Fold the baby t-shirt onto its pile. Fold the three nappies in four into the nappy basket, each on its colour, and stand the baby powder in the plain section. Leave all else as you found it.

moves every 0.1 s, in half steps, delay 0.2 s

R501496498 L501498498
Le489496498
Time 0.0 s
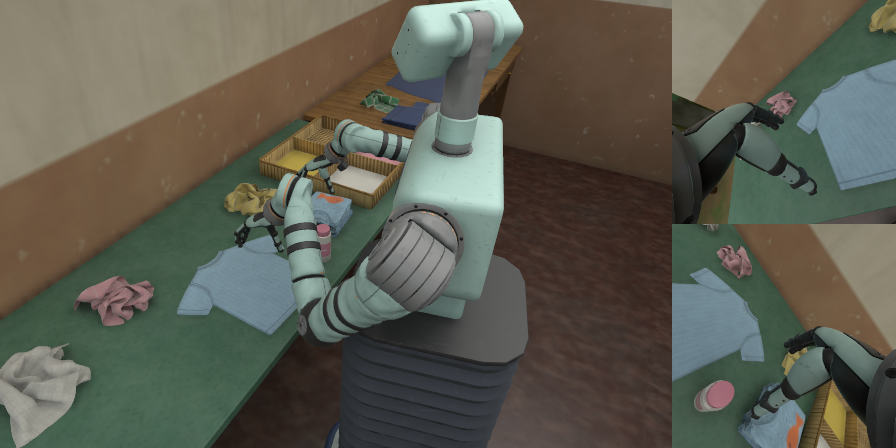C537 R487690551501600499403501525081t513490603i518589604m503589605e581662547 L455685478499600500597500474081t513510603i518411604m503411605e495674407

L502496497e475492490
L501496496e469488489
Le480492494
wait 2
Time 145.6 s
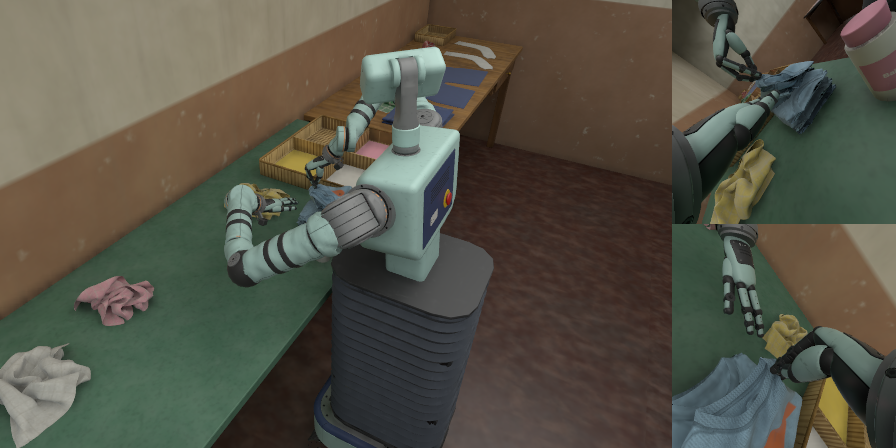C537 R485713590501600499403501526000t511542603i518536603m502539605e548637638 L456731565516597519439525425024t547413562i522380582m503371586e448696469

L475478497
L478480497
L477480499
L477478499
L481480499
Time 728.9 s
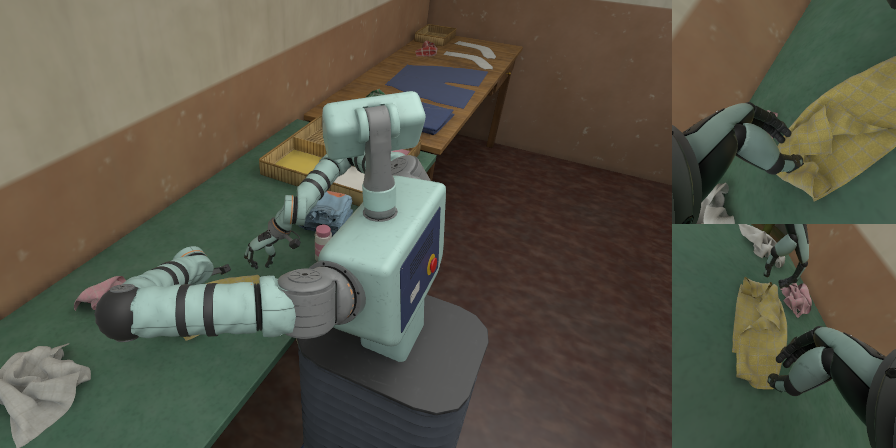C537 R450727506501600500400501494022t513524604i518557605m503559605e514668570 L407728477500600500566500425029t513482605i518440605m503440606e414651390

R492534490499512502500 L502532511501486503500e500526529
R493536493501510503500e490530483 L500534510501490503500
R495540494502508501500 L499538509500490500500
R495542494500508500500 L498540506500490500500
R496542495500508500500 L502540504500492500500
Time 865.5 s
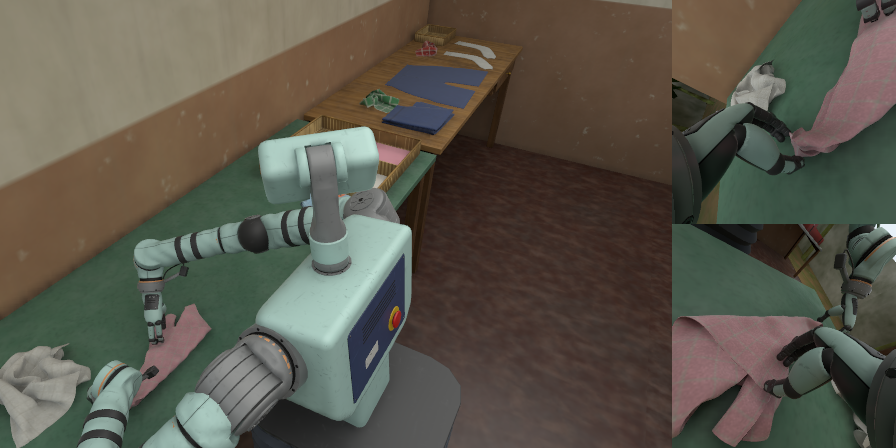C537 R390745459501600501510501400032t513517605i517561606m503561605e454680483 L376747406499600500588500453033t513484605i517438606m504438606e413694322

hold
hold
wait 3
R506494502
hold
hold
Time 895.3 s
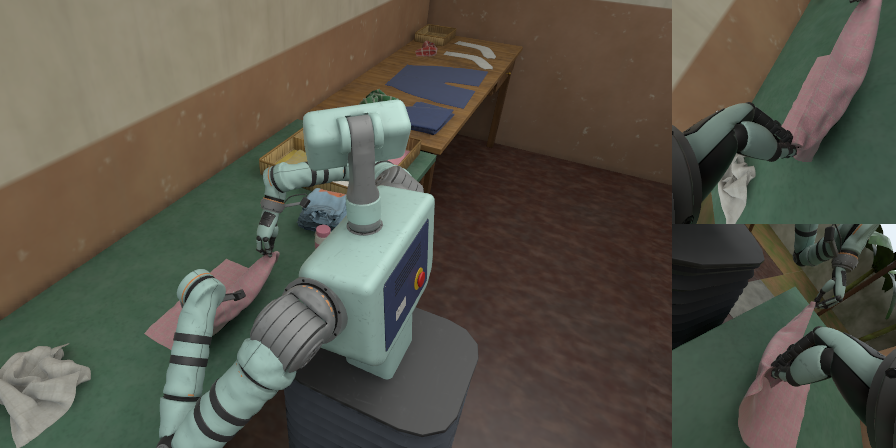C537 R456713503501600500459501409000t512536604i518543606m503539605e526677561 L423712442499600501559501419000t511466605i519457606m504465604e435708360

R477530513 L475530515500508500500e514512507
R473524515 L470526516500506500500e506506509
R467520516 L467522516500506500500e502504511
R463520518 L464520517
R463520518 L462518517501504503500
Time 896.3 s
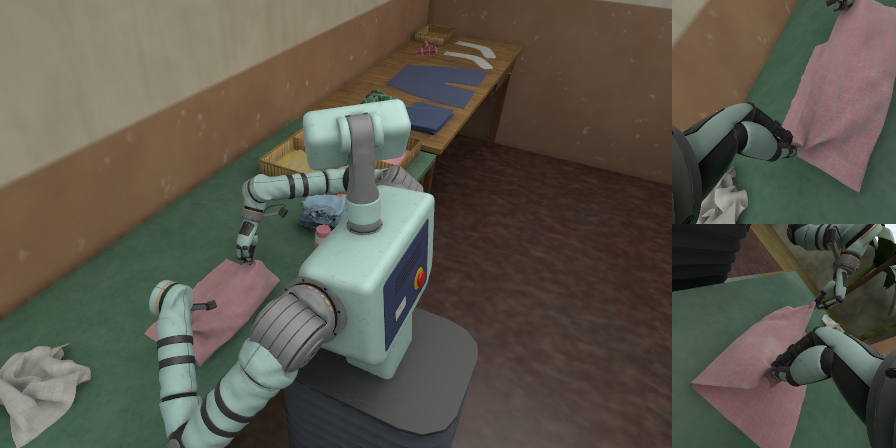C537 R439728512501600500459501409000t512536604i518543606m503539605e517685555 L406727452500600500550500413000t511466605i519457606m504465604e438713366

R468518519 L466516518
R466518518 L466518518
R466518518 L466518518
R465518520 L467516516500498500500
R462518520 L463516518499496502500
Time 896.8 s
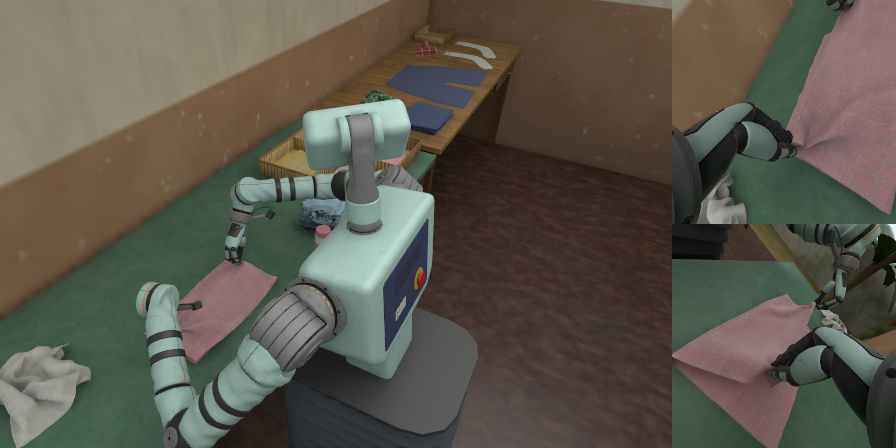C537 R430734518501600500459500409000t512536604i518543606m503539605e509688551 L396733457500600500550500413000t511466605i519457606m504465604e436712371

R460518519 L462516520501494503500
R463518518 L465518520502494501500
R467520516 L469522517
R474524514 L473526515500494500500
R483528510 L478528511499492502500
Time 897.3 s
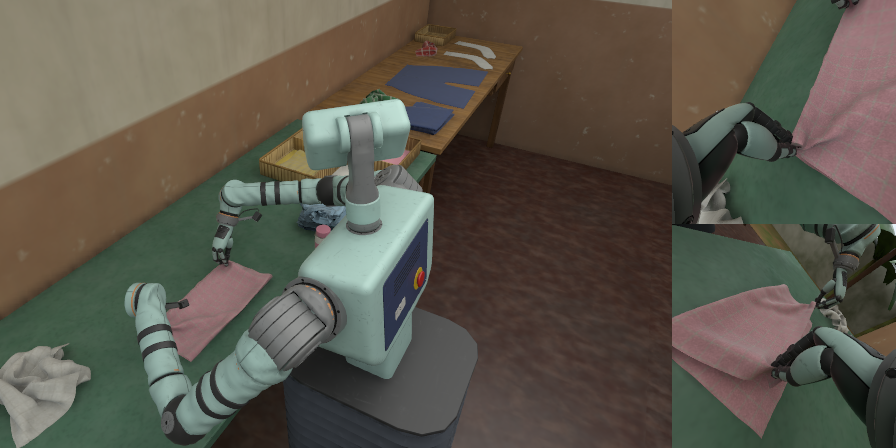C537 R419740523501600500459500409000t512536604i518543606m503539605e499688545 L386739462500600500553500415000t511466605i519458606m504465604e433711378

R491524503 L485524507501494503500
R497516501 L495518504502496501500
R501506498 L500508500
R501500498
hold
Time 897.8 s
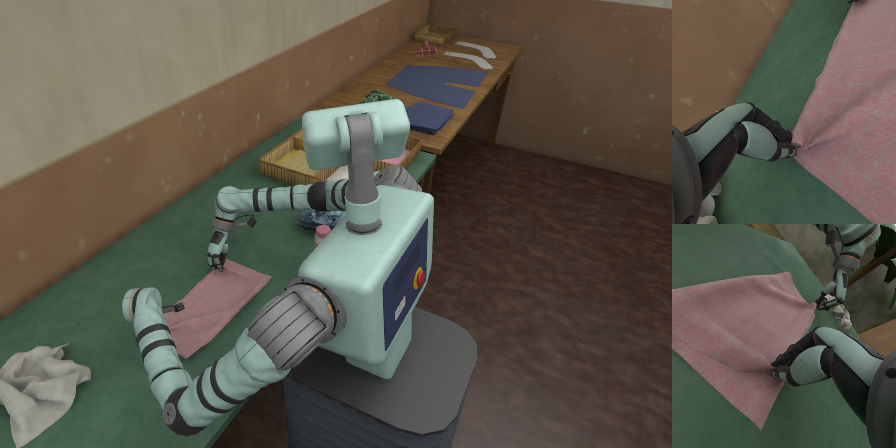C537 R415747525501600500459500409000t512536604i518543606m503539605e493690540 L381746465500600500557500418000t511466605i519458606m504465604e433711383

hold
hold
hold
R503496499
R502494501
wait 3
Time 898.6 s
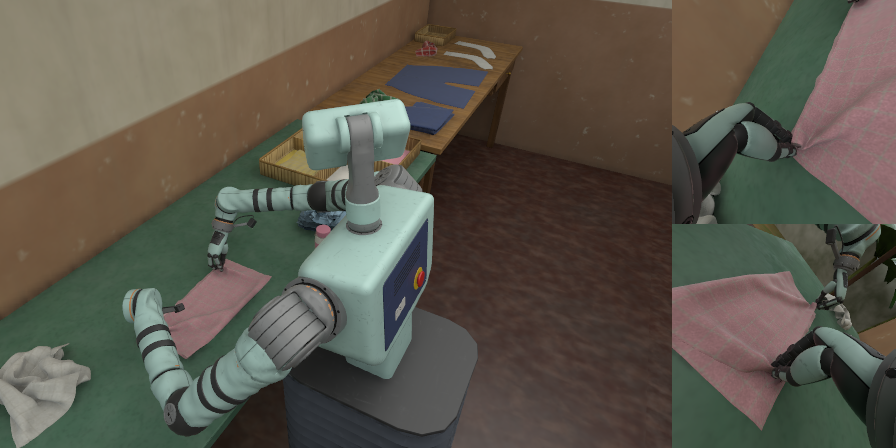C537 R415747526501600500459501409000t512536604i518543606m503539605e493690539 L381746465499600500557500418000t511466605i519458606m504465604e433711383

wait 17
R506504499 L504502498
R508508498 L506506495
R508504498
hold
hold
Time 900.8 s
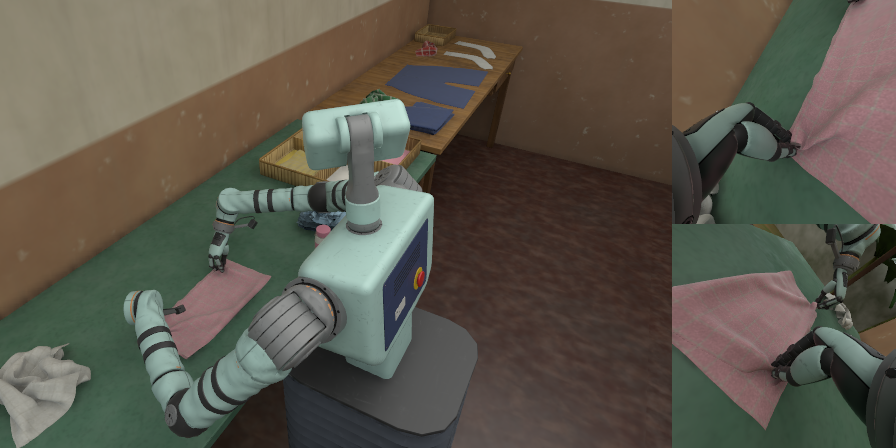C537 R416748526501600500459501409000t512536604i518543606m503539605e494690539 L381748464499600500557500418000t511466605i519457606m504465604e433712383

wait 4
R503496502t504526486i497479489m502492495 L502498497t506470484i496522488m501505496
R505496506t502514493i498491496m501502498 L501498496t504483493i498510495m499494501
R506496509t501492500i499509500m501515501 L499498494t502504499i499491501m499484502
R508496510t501479501i500518500m501522501 L499496494t502516500i500482500m499474503
R509496511500502500500t502477501i500518500m501518501 L500496493t502521500i499480499m499480501
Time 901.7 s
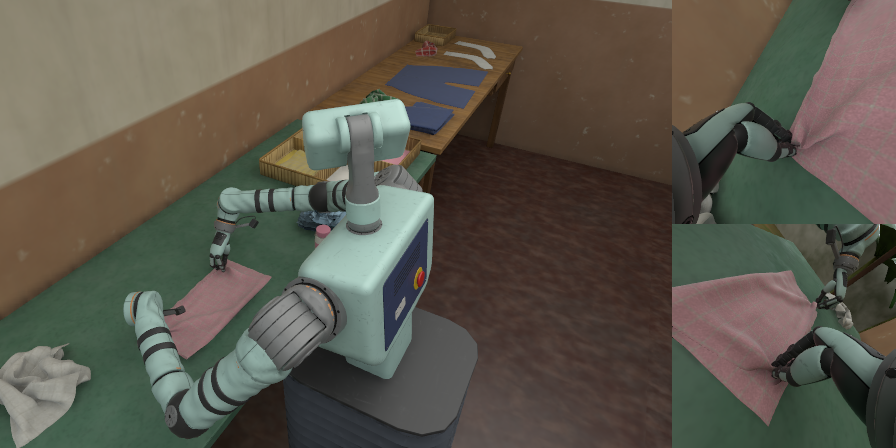C537 R416748527501600500459501409000t512536604i518544606m502541604e494691540 L381748464499600500557500418000t511465605i520456606m503462604e433712382

R508498510t501483500i500515499m501514500 L500496493502500501500t501518500i498485498m501489499
R507498507t500493499i500507499m500506499 Lt500508500i499494499m501494499e503504502
R505496503t500499500m500503500
L501498498
hold
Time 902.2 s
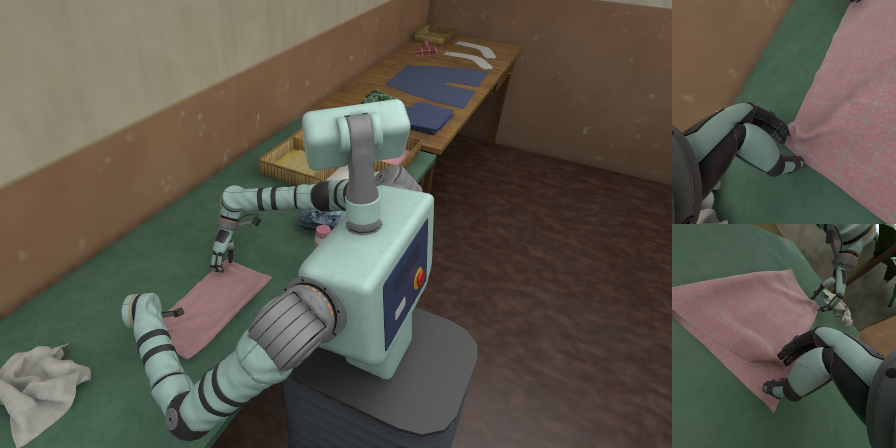C537 R418748530501600500458501409036t513515604i518563605m503563605e496691541 L381748463499600501557501418033t513484604i518437605m503439605e434712381

Ri500499500
hold
R503496499 L501494498
R503486502 L502486497500502500500
R503476502 L501476496500504500500
R503466502 L501464496501508498500
R502458501 L501456496499510497500
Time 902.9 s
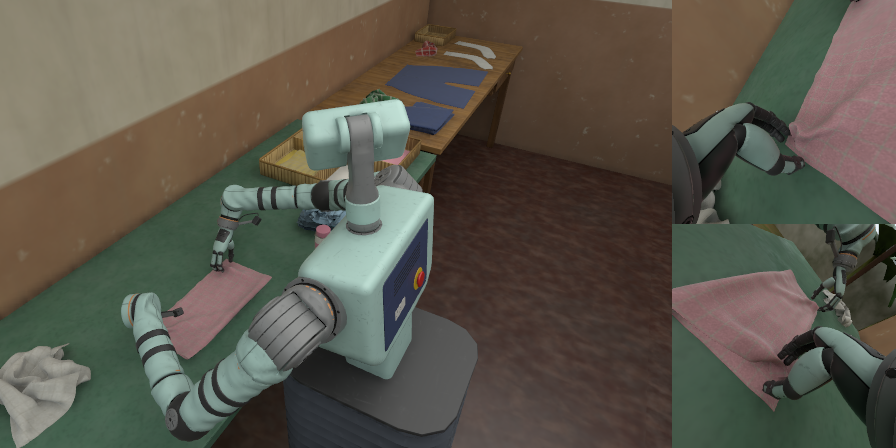C537 R418747530501600500458501409036t513515605i518563605m503564605e496690542 L381747462499600501557501418034t513484605i518438605m503438605e434712381

R498454499 L502454497498516499500
R497454493499502502500 L507454497500520500500
R493454488 L511456498500522500500
R491456484500502500500 L513458502500522500500
R491464484 L512466501500516500500
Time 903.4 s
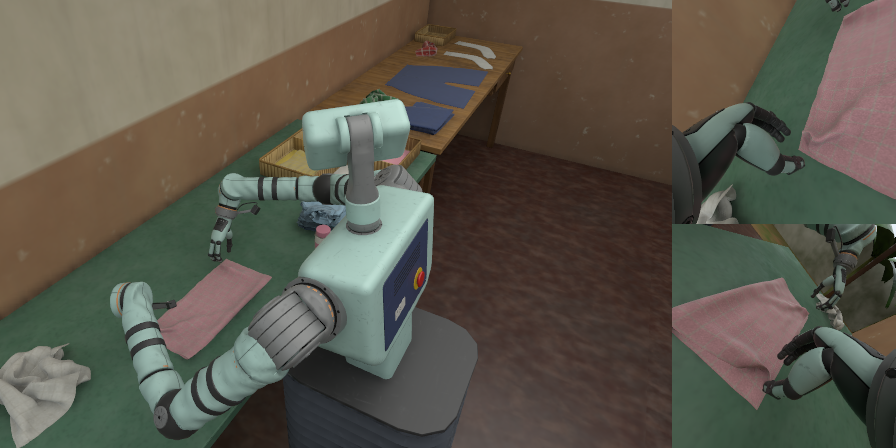C537 R417737530500600500457500410036t513515605i518563605m503564605e497686545 L381736462500600500546500411034t513484605i518438605m503438605e429708379

R495474487500502500500 L510478500500510500500
R498486492 L506486499500506500500
hold
hold
hold
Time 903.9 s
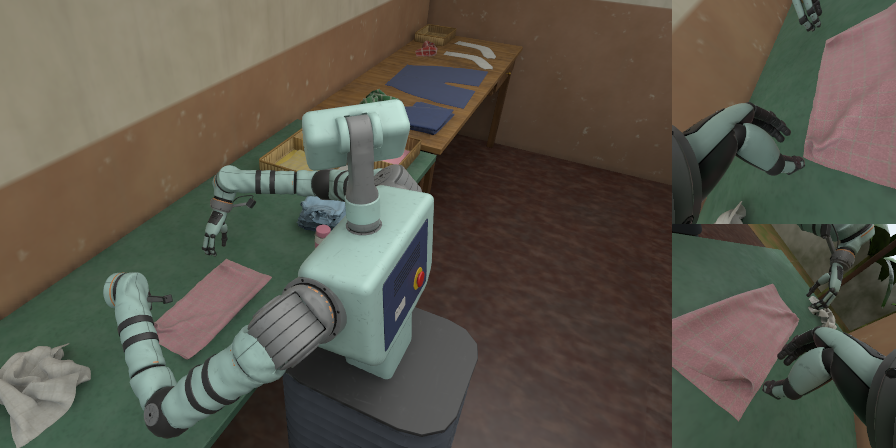C537 R415729527500600500456501410036t513515605i518563605m503564605e496683546 L384729462500600500534500406034t513484605i518438605m503438605e426704378

R498498492 L517496504501506498500t500501500i500499501m500499500
R493498485 L533496508501514498500
R487498479 L548498511500522500500
R485498473500498500500 L558498515500528500500
R484498470 L558500518500530500500e509510511
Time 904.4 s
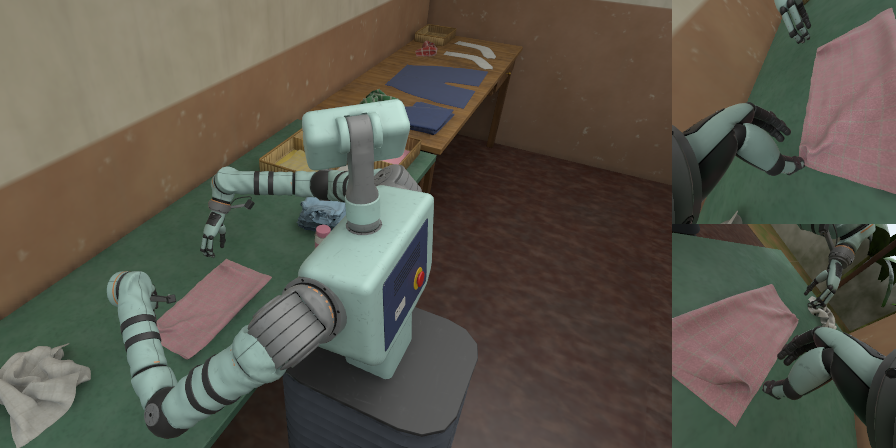C537 R414730525500600500456500410036t513515605i518563605m503564605e495684545 L388729463500600500527500404035t513485605i518436606m503437605e426705378

R483500472500498500500 L558500518500530500500
R481500470500498500500 L559502521501530498500
R481500470500498500500 L560502522501530498500
R480502469500496500500 L559504523500528500500
R481504468 L560506526500526500500
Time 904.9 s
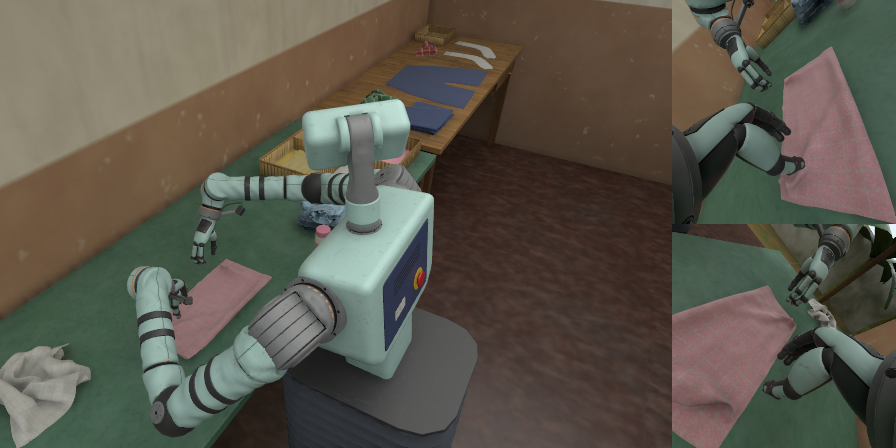C537 R408730517501600500458500409036t513515605i518563605m503564605e489683540 L404730469500600501499501400036t513485605i518436606m503437605e428707380

R479506466502496501500 L562508530501526498500
R479508466502496501500 L565508532501524498500
R479510466500496500500 L563512531500524500500e515512535
R481512468500496500500 L557514530500524500500
R484518474500496500500 L547518523500524500500
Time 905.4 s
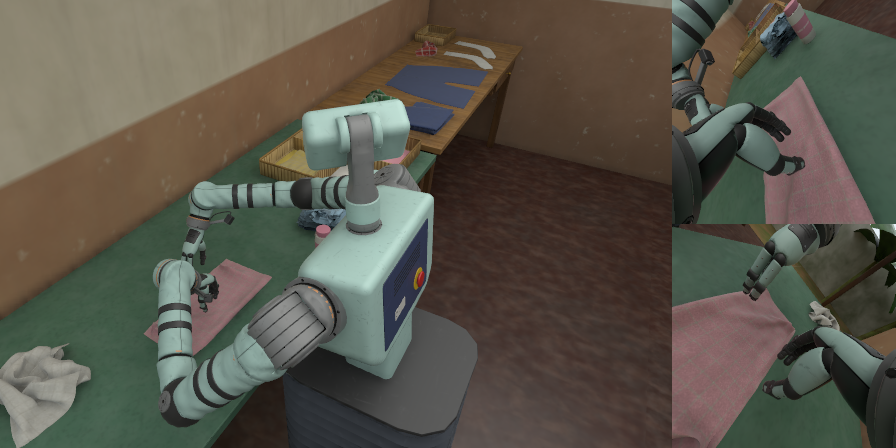C537 R402733508501600500461501408036t513515605i518563605m503564605e482683533 L421733477500600501475501403036t513485605i518436606m503437605e430709386

R487522479501496503500 L538524519500524500500
R490532483501496503500 L527532514500518500500
R495540487 L518536510500512500500
R498538492 L511534505
R501530496 L506526502500504500500
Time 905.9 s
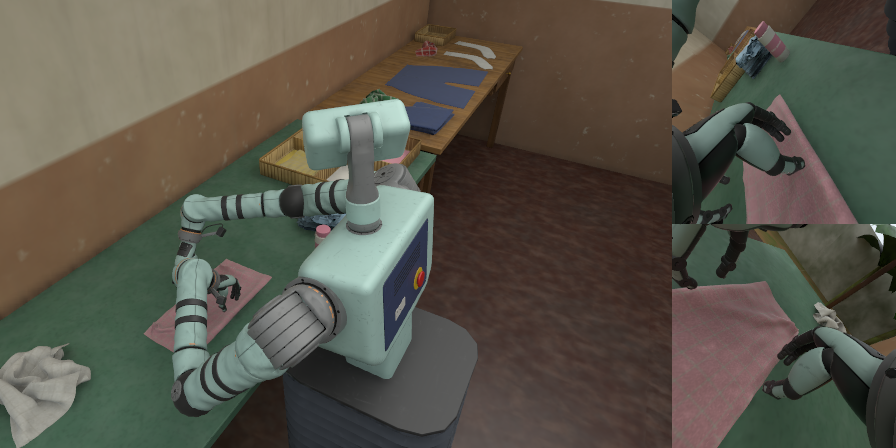C537 R398741503501600500465500406036t513515605i518563605m503564605e475683522 L431740483500600500456500410036t513485605i518436606m503437605e434711393

R504514498 L504512501
L503502499
hold
hold
hold
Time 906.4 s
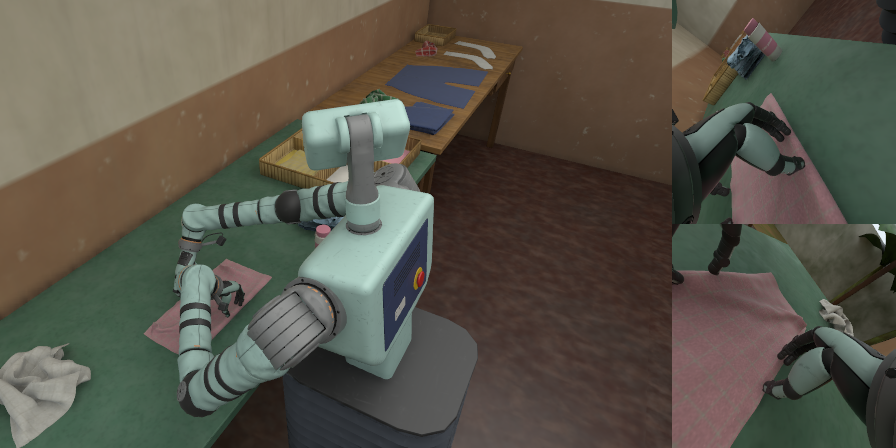C537 R397747502501600500465500406036t513515605i518563605m503564605e473684517 L432746483501600500453500412036t513485605i518436606m503437605e436713394

hold
hold
R506496499 L500498500
hold
L501496498
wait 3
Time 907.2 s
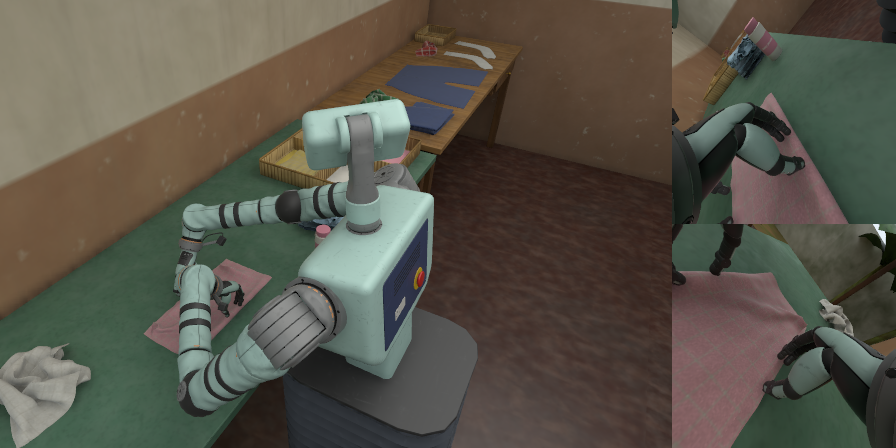C537 R397747502501600500465500406036t513515605i518563605m503564605e473684517 L432746483501600500453500412036t513485605i518436606m503437605e436713394

R503500499 L499504502502500501500
R502504501 L496508502
R503502499 L497506501
hold
L501498498
hold
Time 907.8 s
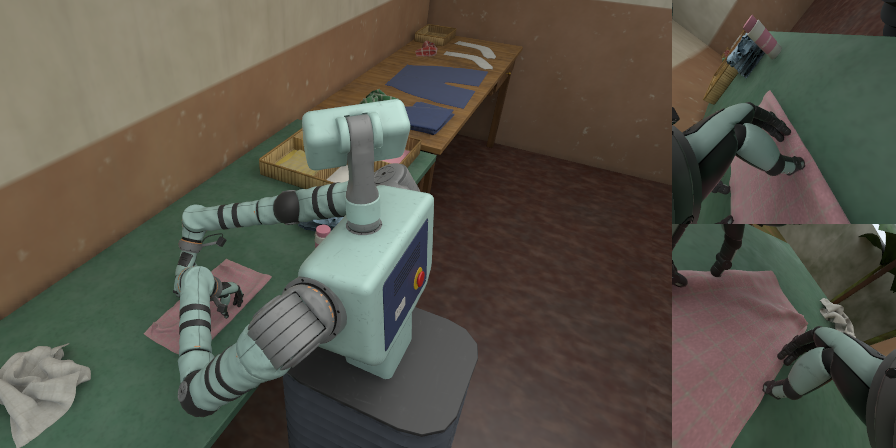C537 R397748502501600500465500406036t513515605i518563605m503564605e472683515 L431747484500600501453501412036t513485605i518437606m503437605e436713394

R504496498
hold
R504496498
R506500499 L501500498
R506502499 L503502499
R506502499 L503502499
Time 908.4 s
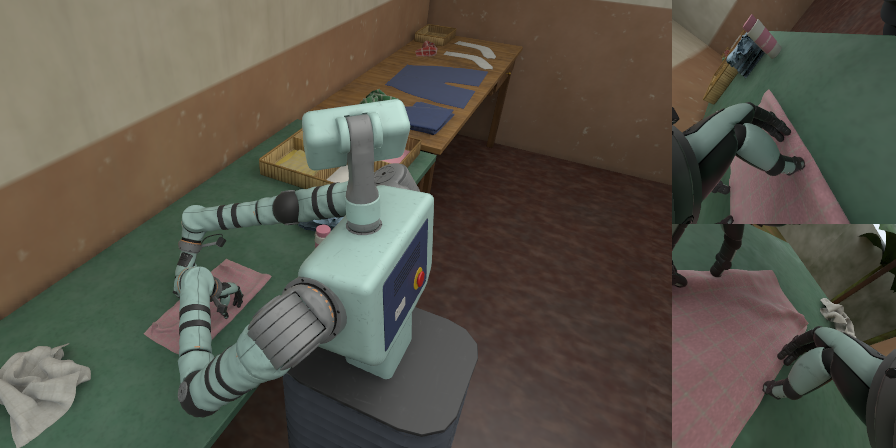C537 R397748502501600500465500406036t513515605i518563605m503564605e472683515 L431747484500600501453501412036t513485605i518437606m503437605e436713394

R505500496 L501502498
R505500496 L501504498
R506502499 L503504499
Ri500501501 L503504499
R506500499t499501500 Li500500499
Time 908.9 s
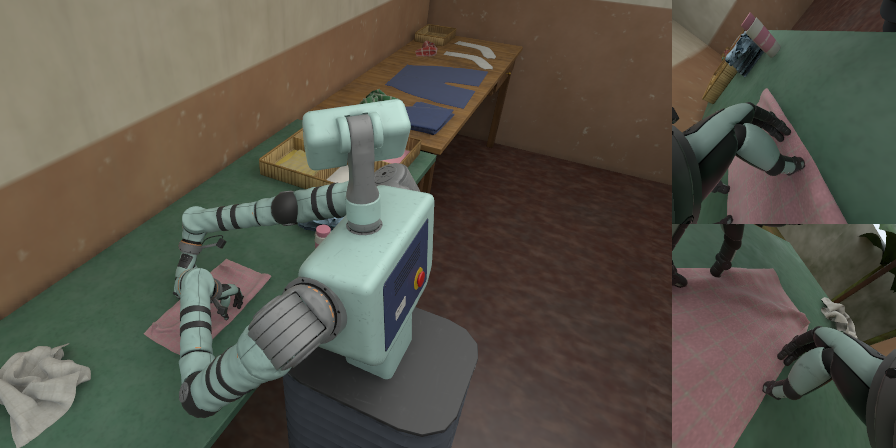C537 R397749502501600500465500406036t513514605i518562605m503563605e470682513 L431749484500600501453501412036t513485605i518437606m503437605e437714394

Lt501499500
hold
Rt500501499i501502500
hold
Lm501500500
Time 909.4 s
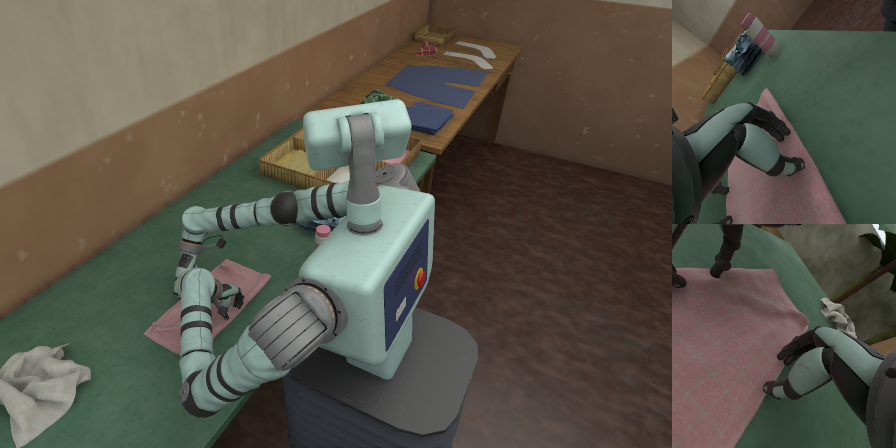C537 R397749502501600500465500406034t512516604i518562605m503563605e470682512 L431749484500600501453501412036t512485605i518437605m503437605e437714394

Ri500502500
Rt500504501i500496500m500495500 L501502498t501494500i500504500m500505500
R506502499
Ri500496500m500495500
Rt500505500i500496500m500495500 Lt500494500i500504500m500505500
Rt500506500i500495500m500495500 Lm500505500
R504500501m500495500 Lt500495500i500503501m500505500
Rt500506500i500495500m500495500 Lt500494499i500503500m500505500
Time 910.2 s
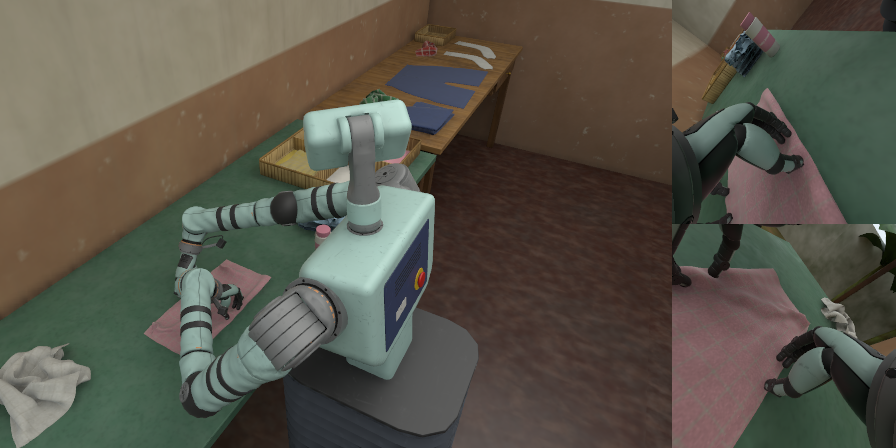C537 R397749502501600500465500406028t512518605i518559605m503558605e470682512 L431749483500600501453501412028t512482605i518441605m503442605e437713394

R506502499t500506500i500495500m500495500 Lt500493499i500504500m500505500
Rt500506500i500495500m500495500 Li500506500m500505500
Rt500507500i500495500m500495500 Lm500505500
Rt500507500i500494500m500494500 Lt501496500i500505500m500505500
Rt500507500i500494500m500494500 Lt501496500i500506500m500505500
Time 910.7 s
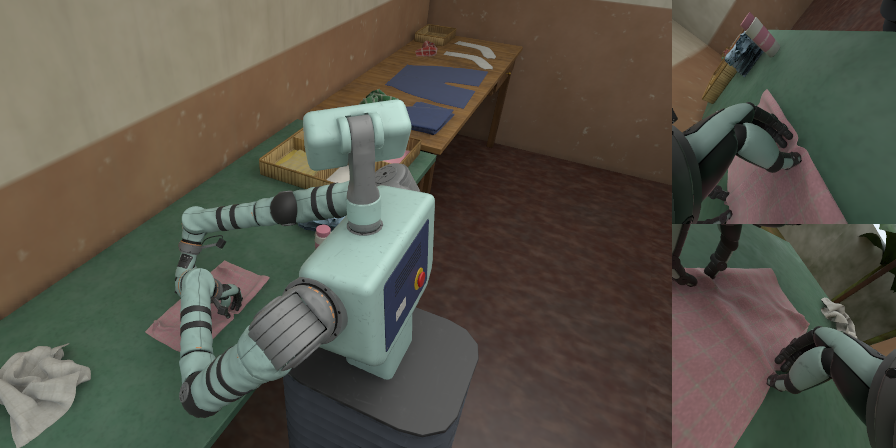C537 R397749502501600500465500406014t512525605i518554606m503551605e470682512 L431749484500600501453501412017t512477604i518446605m503449605e437714394

Rt500508499i500493499m500494499 Li500506500m500505500
Rt500508499i500493499m500494499 L499504497500500500500t500496500i500507499m500505500
R504502501t500509499i500493500m500494500 Lt500495500i500502499m500506500
Rt500503499i500495500 L499504497m500506500
Ri500494499m500499499 Lt501494500
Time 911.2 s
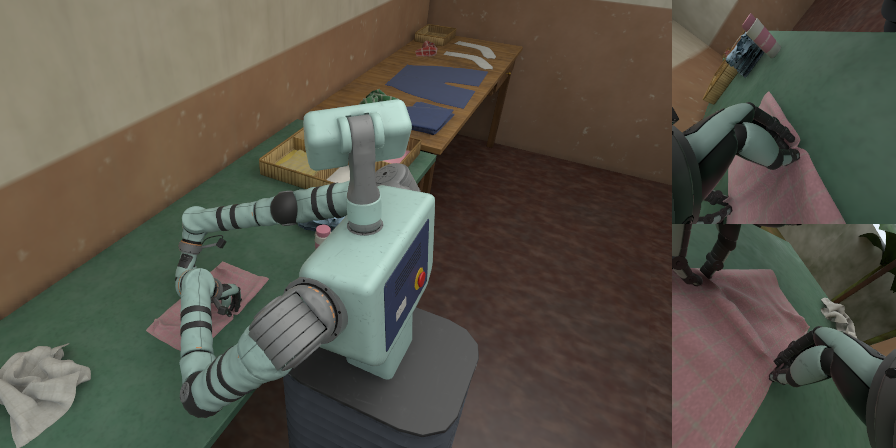C537 R397749502501600500465500406001t512532606i518546605m503544606e470682512 L432749484500600502453502412007t512473605i518451606m503456606e437714394

Ri500494498 Lt501493500m500501500
Rt501507498i499496498m500497498 Lt501496499i500501500m500502499
R506500499t501512497i499496498m501495498 L501504498t501492497i500505499m501504498
Rt501513496i499495498m501494498 Lt502488496i499508498m501506497
Lt502487496
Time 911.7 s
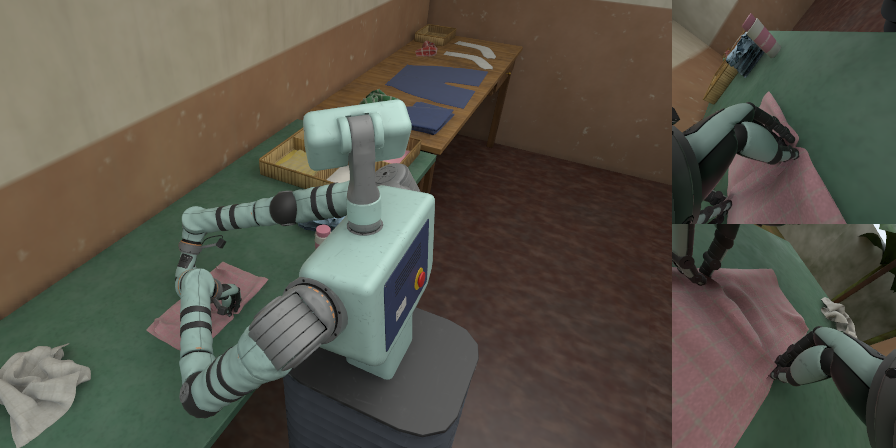C537 R397749502501600500465500406000t512534605i518541605m503541605e470681511 L431749484500600502453501412002t512470606i518452605m503459606e437714394

hold
hold
R506494499 L501496498
R508486498t503518493i498490496m500494497 L498490499t502482493i500508496m500508496
R508476498t504527487i497484492m500490495 L499480502t503474487i499514493m501511494
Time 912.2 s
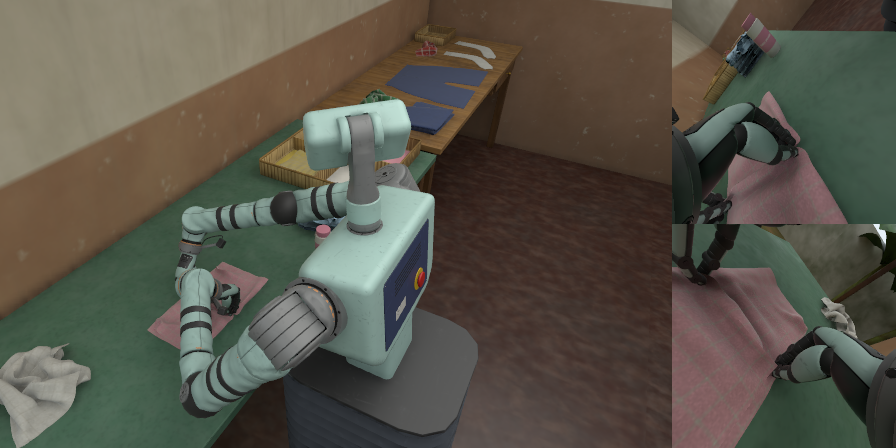C537 R397749502501600500465500406000t512537605i518541605m504540605e470682512 L431749484500600501453501412000t513468605i517456605m504460606e437714394

R509472497t505529485i497481490m501490494 L502474501t504472485i499516491m502512493
R509470497502502501500t505528485m501489494 L503472499t503472485
R507470497 L503470499
R504468498498502499500 L500470500
R504468498498502499500 L500470500
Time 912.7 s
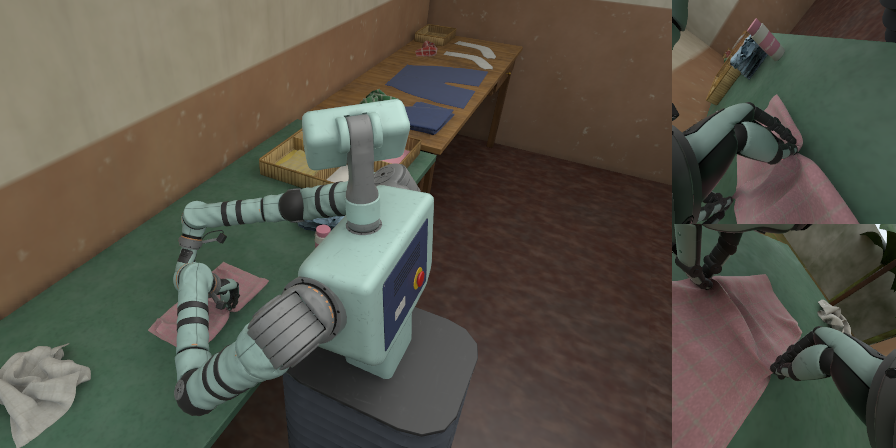C537 R398743502500600501464502407000t511541604i518539604m503539606e475685520 L431743484500600501453501412000t513466604i518456604m503462605e435712394

R506470499500502500500 L501470498
R504472498500502500500t501496501i500503501m500502500 L503472499
R503478499 L503476499
R503484499500502500500 L503482499
R503490499t502504498i499495498m501499498
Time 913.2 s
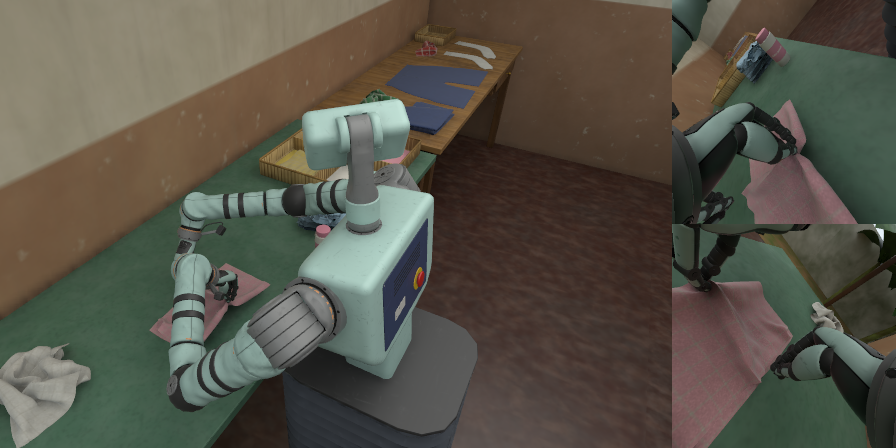C537 R398736502501600501462501407000t511539604i519542605m503540606e477684525 L431736484500600501453501412000t513466604i518456605m503462605e431709394

Rt502509497i498492497m501497498
Rt502512495i498491496m501496497
Rt503517492i498487494m500494497
R504496498t503515493i499488495m500495497
Rt503515493i499488495
hold
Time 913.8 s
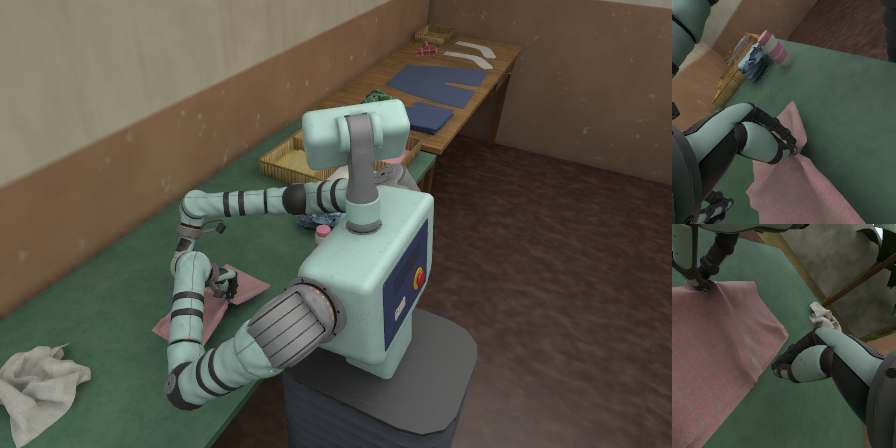C537 R398735502501600501462501408000t511540603i518542605m503541605e477683525 L431735484500600501453501412000t513466604i518456605m503462605e431708395

Rt503513494
Rt501498501i498501500m501500500
hold
Rt503511495i498492496m501495498
Rt503517492i498487494m500493496
hold
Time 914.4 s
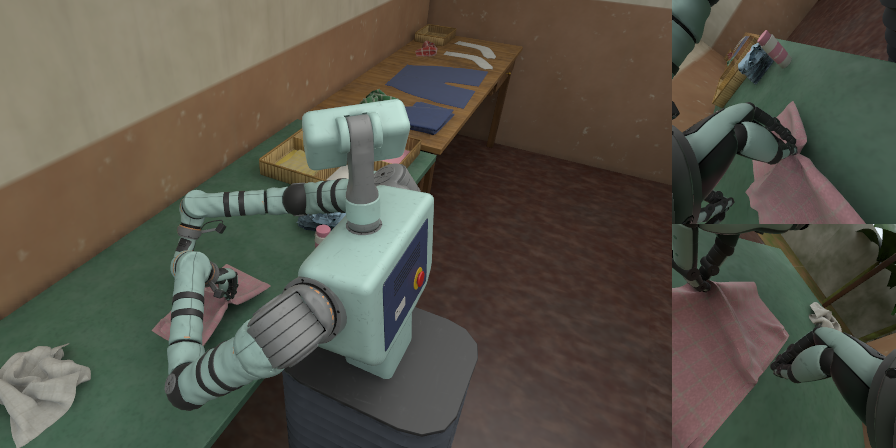C537 R398735502501600501462501408000t511539604i518543606m504542605e477683526 L431735484500600501453501412000t513466604i518456605m503462605e431708395

Rt503517492i497488494
Rt503514493i498490495m501494497
Rt503513494i497491496
Rt503512494m502495497
Rt505513494m502494497
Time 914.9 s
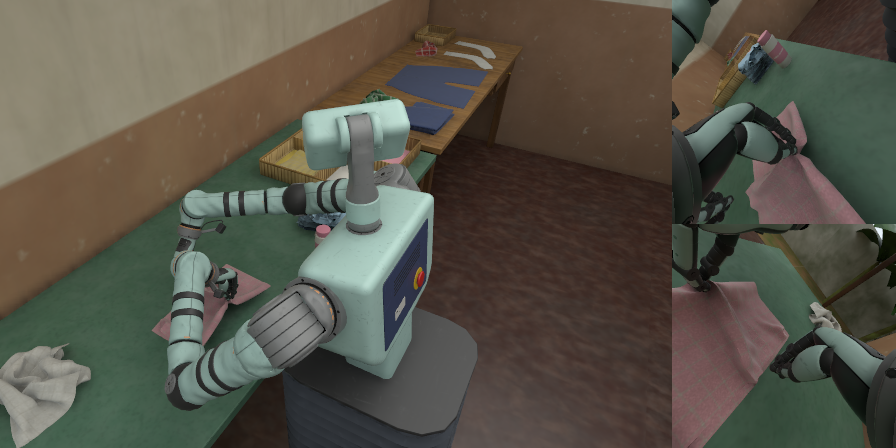C537 R398735502501600501462501408000t511543603i519539604m502541605e477683526 L431735484500600501453501412000t513466604i518456605m503462605e431708395

Rt506512495i502491496
Rt506515493i501490495m501492496
hold
R503498499499502502500t503511495i498493497m500496497
Rt501494500i498506501m500507500
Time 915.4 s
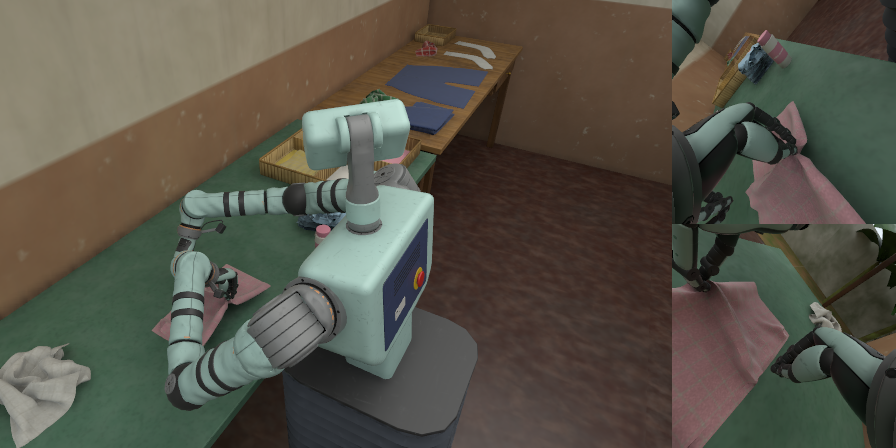C537 R398735502501600501462501408000t511542603i519538604m504542605e477683526 L431735484500600501453501412000t513466604i518456605m503462605e431708395

R504500501500504500500t501478502i499520502m500521502
R506504499498508499500t501473503i499526502m499522501
R508508498497508501500t502475503i500521501m500517500
R509510497499508502500t501484501i499514500m500508499
R509508494500506500500
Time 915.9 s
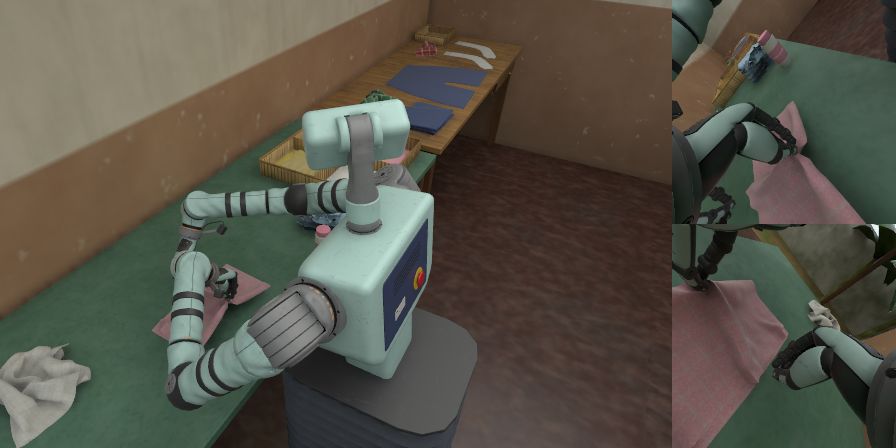C537 R399736502501600500458500409012t512529604i519551605m503558607e478685526 L431735484500600501453501412000t513466604i518456605m503462605e431708395

R508508496500504500500
R507504497 L501496498
hold
hold
hold
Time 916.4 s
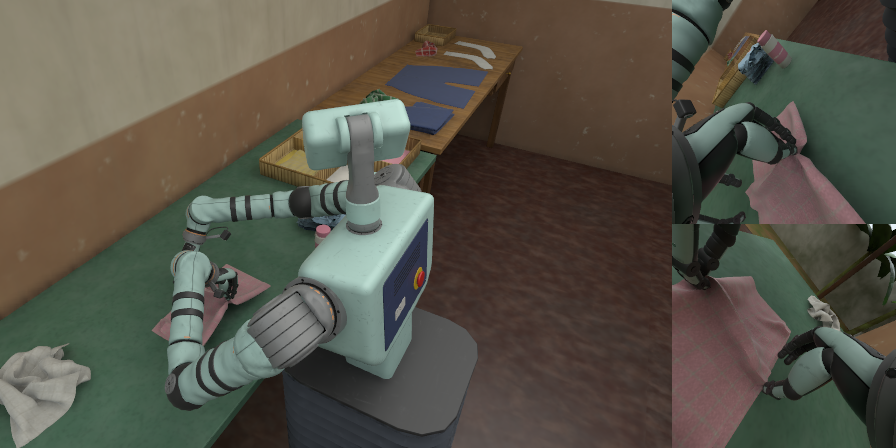C537 R400739501500600500454500411039t513514605i518565605m503565606e481687528 L431735484500600501453501412000t513466604i518456605m503462605e431708395

R503504499
R503510499
R503516499
R503522499
R502524497501502498500
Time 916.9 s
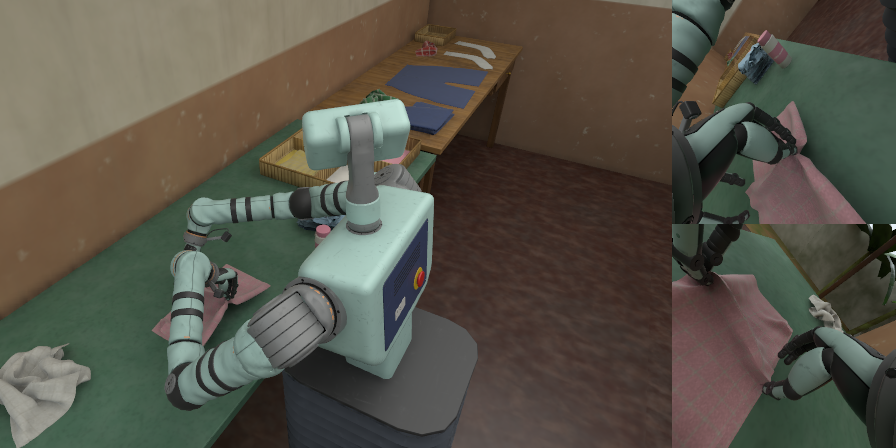C537 R400741501500600499454500411039t513514605i518565605m503565606e481688527 L431735484500600501453501412000t513466604i518456605m503462605e430708395

R504524498
R504518498502500501500
R502510497
hold
R503498499
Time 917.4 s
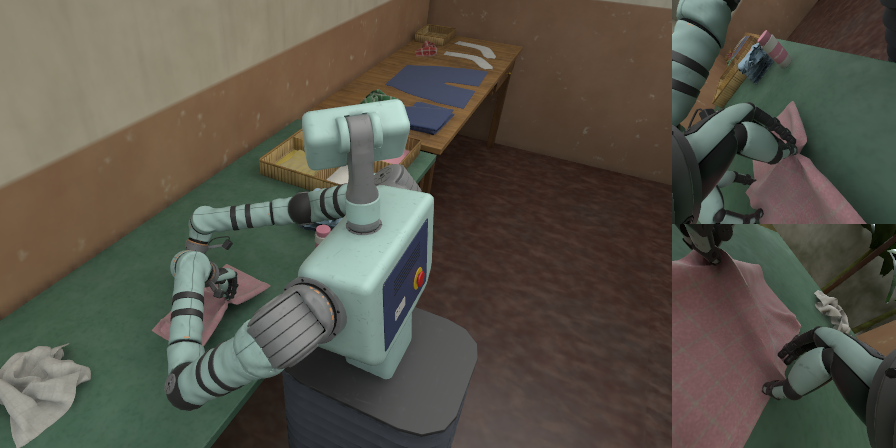C537 R401747501501600500453500411039t513514605i518565605m503565606e481690525 L431735484500600501453501412000t513466604i518456605m503462605e430708395

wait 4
R503498499
R503500499
R503500499
R503502499
R501502498
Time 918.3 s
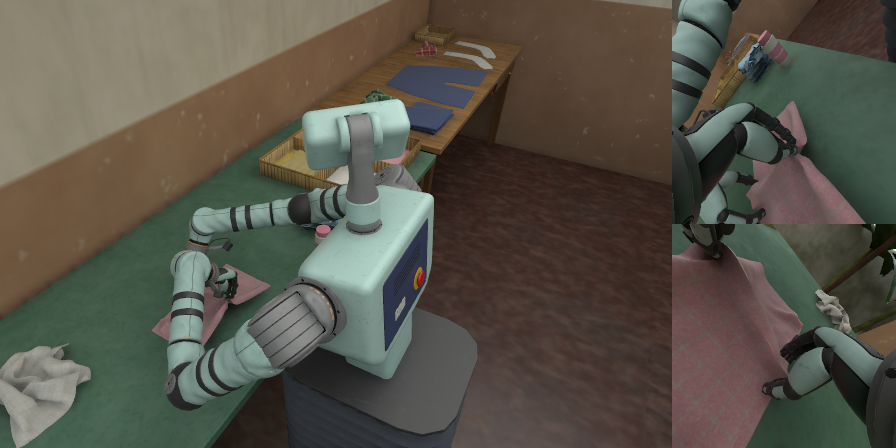C537 R401748501501600500453500412039t513514605i518565605m503565606e481691524 L431735484500600501453501412000t513466604i518456605m503462605e431708395

R501502498
R503502499
hold
R503502499
hold
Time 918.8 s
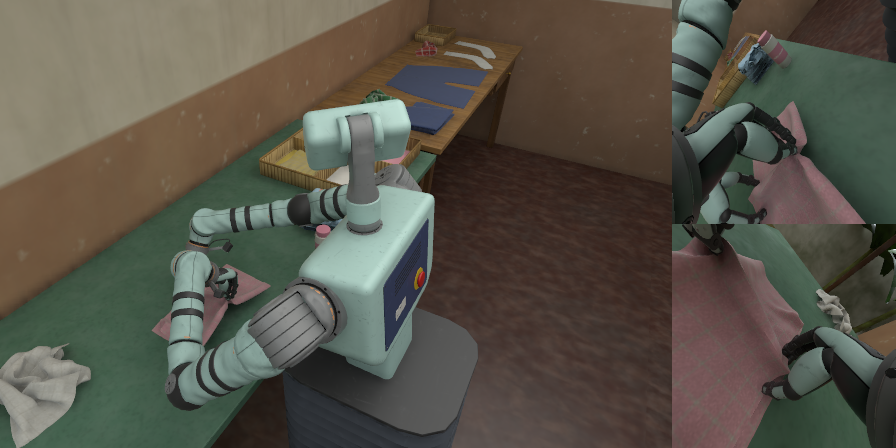C537 R400749501501600500453500412039t513513605i518565605m503565606e480691523 L431735484500600501453501412000t513466604i518456605m503462605e431708395

hold
Rt499500499
Rm501500499
Rt499506500i500495500m500494500
Rt500505500m500495500
R504502498m500495500
Rt500504500i500494500m500495500
Rt500504500i500494500m500495500
Rt500504500m500495500
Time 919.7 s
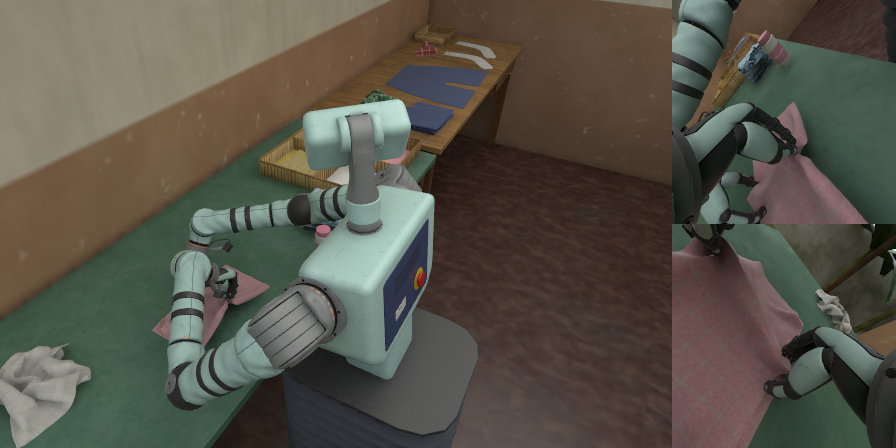C537 R400749501501600500453500412032t512517604i518562605m503560605e480691523 L431735484500600501453501412000t513466604i518456605m503462605e431708395

Rt500504500i500494500m500495500
Rt500505500i500494500m500495500
Ri500494500m500495500
Rt500505500i500493500m500495500
Rt500505500i500493500m500495500
